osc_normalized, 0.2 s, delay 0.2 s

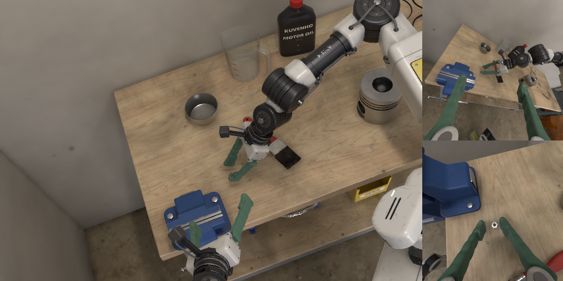R 639 -179 49, 39 34 -86, 66 -75 0, 35. L 536 37 292, 35 -78 -53, -68 -59 43, 124. Camera 233 347 1279, 35 -40 -85, -88 -44 -15

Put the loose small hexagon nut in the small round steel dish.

[0.025, 0.009, -0.067, -0.004, -0.004, 0.048, 0.44, 0.000, 0.000, 0.000, 0.000, 0.000, 0.000, -1.00]
